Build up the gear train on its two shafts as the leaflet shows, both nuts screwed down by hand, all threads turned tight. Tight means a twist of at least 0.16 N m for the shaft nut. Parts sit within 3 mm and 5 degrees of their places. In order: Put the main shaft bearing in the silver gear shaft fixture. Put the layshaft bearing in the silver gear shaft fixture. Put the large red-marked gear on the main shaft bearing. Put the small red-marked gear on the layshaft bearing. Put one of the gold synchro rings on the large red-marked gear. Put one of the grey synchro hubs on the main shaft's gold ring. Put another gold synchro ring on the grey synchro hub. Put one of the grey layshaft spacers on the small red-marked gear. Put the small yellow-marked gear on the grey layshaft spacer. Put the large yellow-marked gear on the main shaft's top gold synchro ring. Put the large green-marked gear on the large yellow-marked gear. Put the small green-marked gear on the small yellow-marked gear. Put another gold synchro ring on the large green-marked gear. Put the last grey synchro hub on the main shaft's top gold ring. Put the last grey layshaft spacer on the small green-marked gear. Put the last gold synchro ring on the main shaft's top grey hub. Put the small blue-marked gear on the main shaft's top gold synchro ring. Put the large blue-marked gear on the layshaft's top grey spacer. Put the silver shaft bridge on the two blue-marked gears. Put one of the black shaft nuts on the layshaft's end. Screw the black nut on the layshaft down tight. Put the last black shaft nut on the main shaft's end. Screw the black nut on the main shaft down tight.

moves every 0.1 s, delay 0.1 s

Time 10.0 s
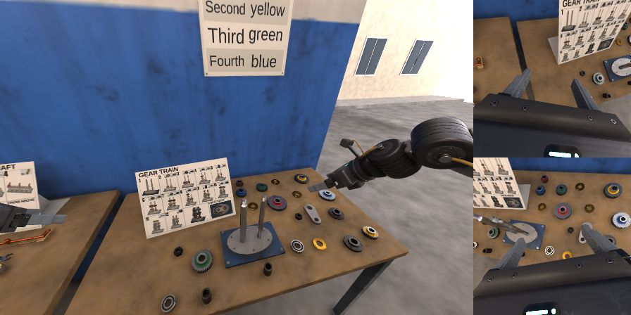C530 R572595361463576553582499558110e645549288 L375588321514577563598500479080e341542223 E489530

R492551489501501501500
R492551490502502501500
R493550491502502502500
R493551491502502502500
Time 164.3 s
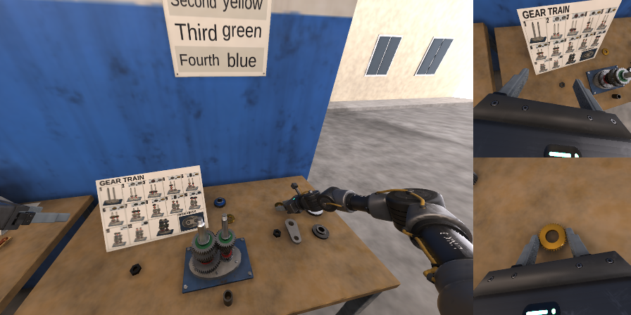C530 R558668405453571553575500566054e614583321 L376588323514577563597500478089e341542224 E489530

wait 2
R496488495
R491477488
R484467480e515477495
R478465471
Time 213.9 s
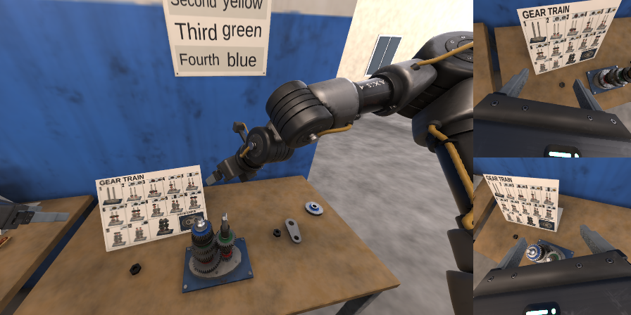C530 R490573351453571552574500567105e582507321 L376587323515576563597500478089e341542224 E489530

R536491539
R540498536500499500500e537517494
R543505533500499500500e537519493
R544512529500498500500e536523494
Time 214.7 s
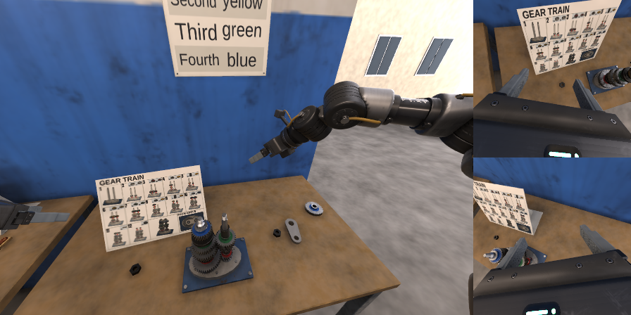C530 R523575379450571549570500571105e613524316 L376587323514577563597500478089e341542224 E489530

R540531516500498500500
R541533515500498500500
R541534513500498500500e521522489
R540534511500498500500e519521489
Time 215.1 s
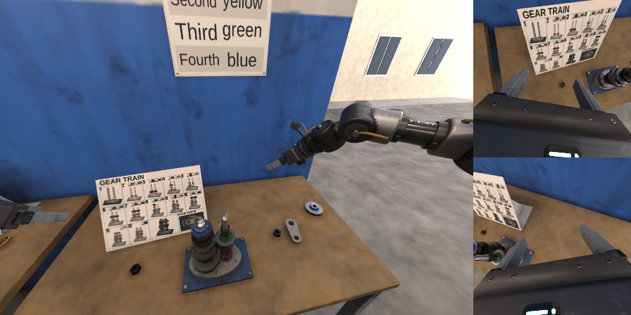C530 R540588387449571548569500573105e623536313 L376587323515576563597500478089e341542224 E489530

R541536510e517520489
R540537509500499499500
R540538507500498499500
R540539505500498500500
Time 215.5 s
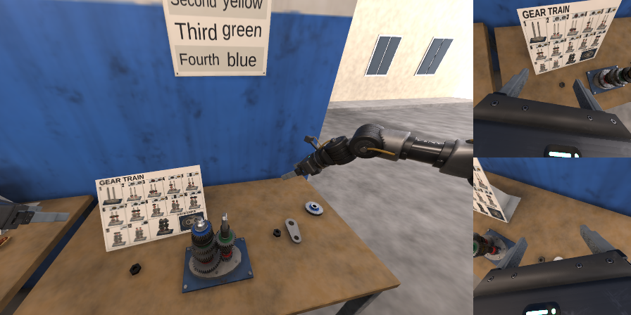C530 R557603391448572546567500574105e630544309 L376587323514577563597500478089e341542224 E489530

R541540504
R540540503500499500500
R538539503500498500500
R537539504500498500500
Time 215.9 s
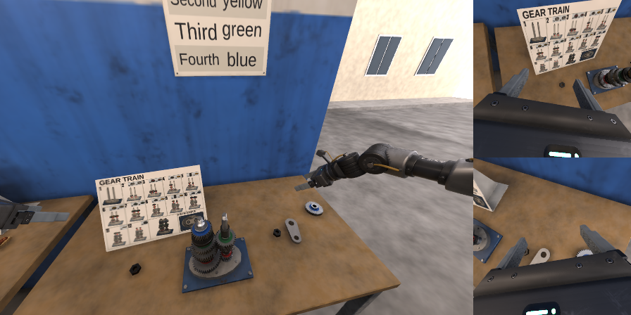C530 R574619393447572545565500576105e634552305 L376587323514577563597500478089e341542224 E489530

R537539503
R537539503500499500500
R537539502
R534538501
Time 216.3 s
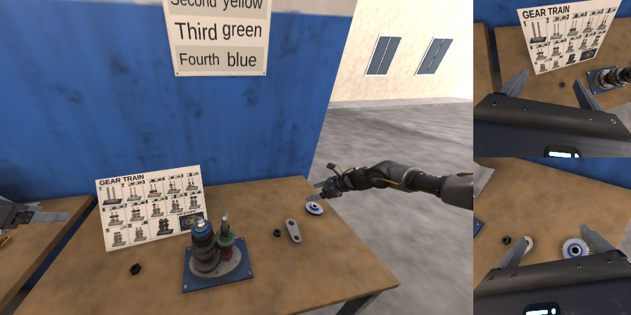C530 R590636394446572543563501578105e635560305 L376587323514577563597500478089e341542224 E489530

R532536499
R528531499
R522525499
R514519499
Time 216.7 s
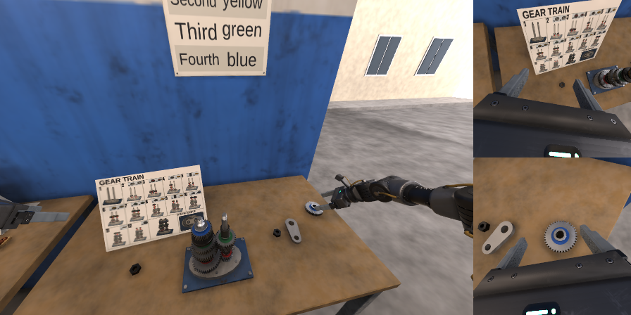C530 R603651394445572543562501578105e634568306 L376587323514577563597500478089e341542224 E489530

R506509500
hold
hold
R499507501
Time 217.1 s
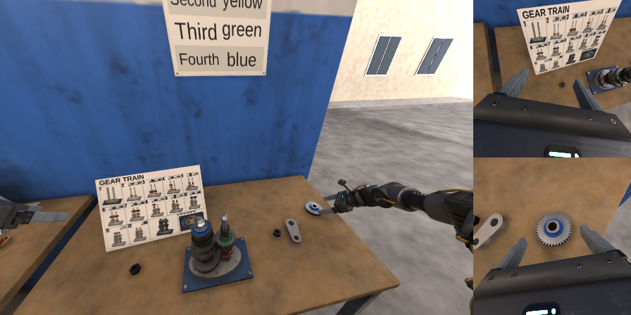C530 R607656394445572543563501578105e633572307 L376587323514577563597500478089e341542224 E489530

R498514502
R495517504
R492516507
R489512509
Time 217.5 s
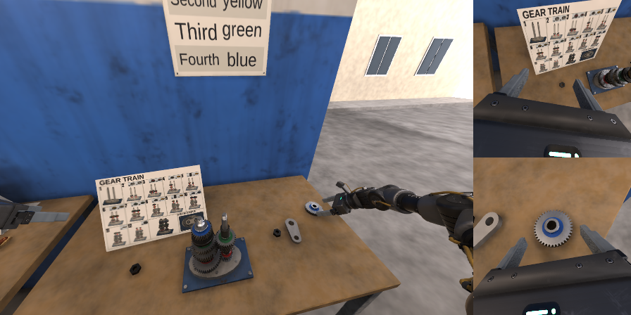C530 R606660395446572543563501578105e630575309 L376587323514577563597500478089e341542224 E489530

R488509509
R490506508
R491504507
R495503505
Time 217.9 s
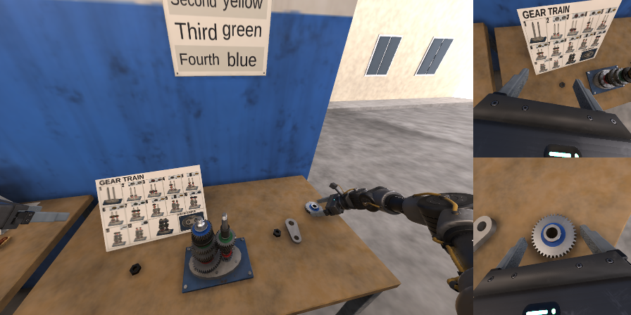C530 R602665399446572543563501578105e626579313 L376587323514577563597500478089e341542224 E489530

R498504502
R500504500
R500503499
hold
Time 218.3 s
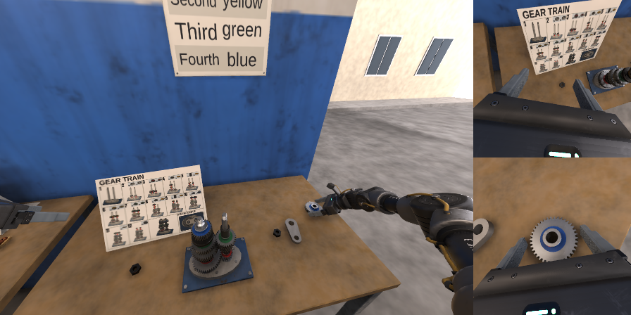C530 R600666400446572543563501578105e624581314 L376587323514577563597500478089e341542224 E489530

hold
R501500500500500500460
hold
R500500500
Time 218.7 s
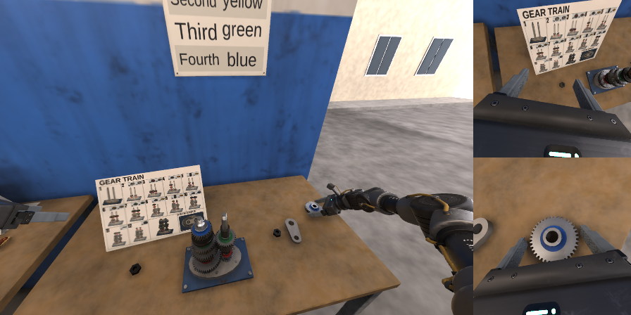C530 R600667400446572543563501578104e624581314 L376587323514577563597500478089e341542224 E489530

hold
hold
hold
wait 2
R494497498
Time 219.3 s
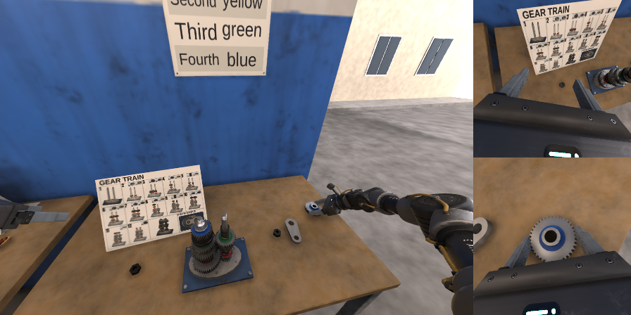C530 R600667400446572543563501578084e624581314 L376587323514577563597500478089e341542224 E489530

R489493495
R482488491
R477482488501499500500e512479493
R470478484
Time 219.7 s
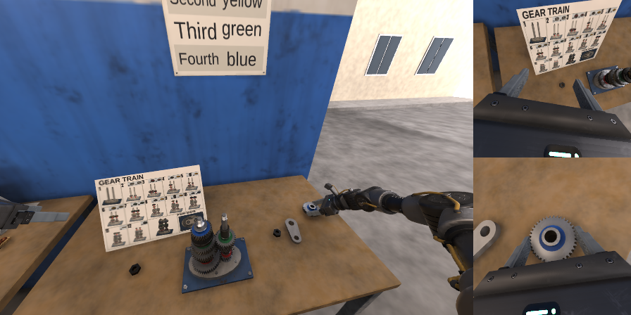C530 R595664397446572543563501578084e626578312 L376587323514577563597500478089e341542223 E489530

R466474481
R463473478500498501500
R461472476500497501500
R462472476500496501500
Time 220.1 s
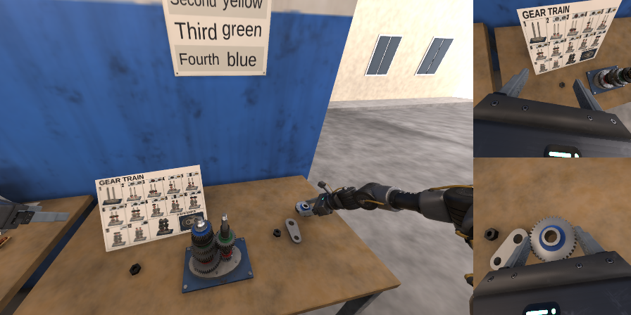C530 R580655389445572542561500579084e632569308 L376587323514577563597500478089e341542224 E489530

R462470476501496501500
R463469478501496500500
R463468478500496500500
R464468479500496501500
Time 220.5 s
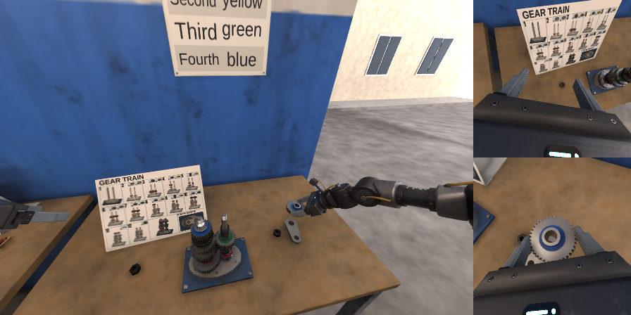C530 R565643379444572540557499582084e635564305 L376587323514577563597500478089e341542224 E489530

R464467479500496501500e499485501
R464466478500495501500e497483503
R465466478500495501500
R466466479500495500500
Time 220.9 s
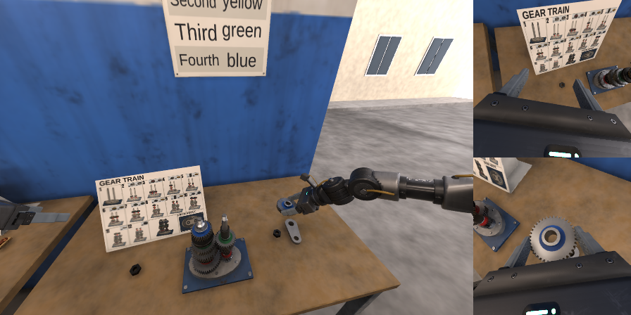C530 R550631370441572536552500585084e634558306 L376588323514577563597500478089e341542224 E489530

R468465482500496500500
R466465480500496501500
R466467478500496501500
R466466477500495500500
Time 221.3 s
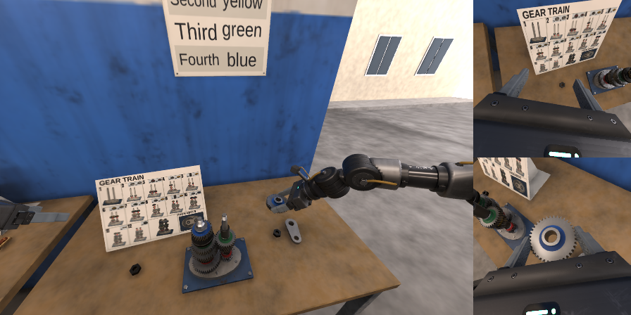C530 R536617362439572532547500588084e631552309 L376587323514577563597500478089e341542224 E489530

R465465477500495500500e483476512
R464467478500496501500e479475513
R463468479501496501500e478476513
R464471479501496500500e475477514
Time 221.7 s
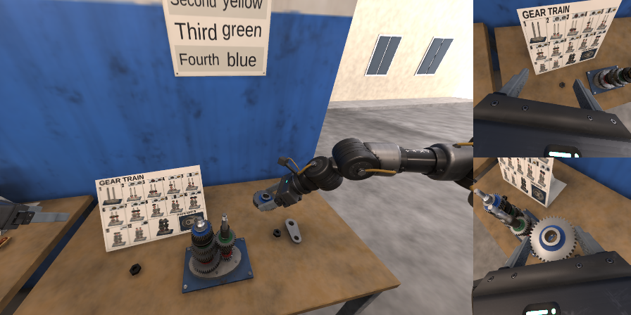C530 R521603353437572528541500591084e624542314 L376587323514577563597500478089e341542224 E489530

R464474478500496500500e473477514
R461480478500496501500e470479515
R459486479500496501500e466481516
R462494480e464486516
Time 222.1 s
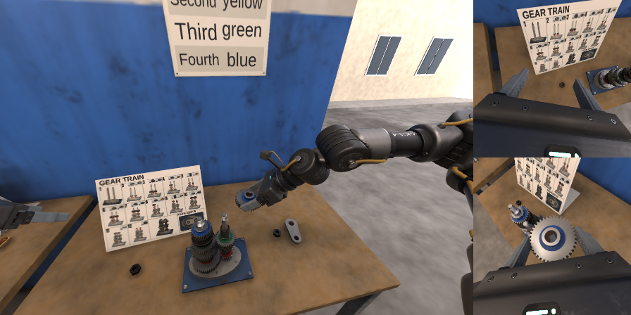C530 R505594344435572525536500593084e613533320 L376587323514577563597500478089e341542224 E489530

R467499483500498500500e466491515
R473503485500498501500e471496512
R479505488500498501500e477498509
R485507490
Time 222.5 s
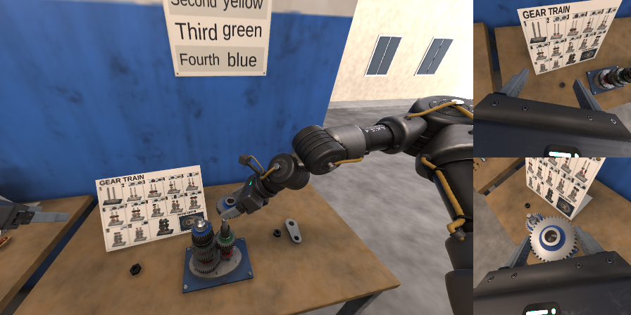C530 R492595337435572523533500594084e598529327 L376587323514577563597500478089e341542224 E489530

R489505492
R494503495
hold
hold
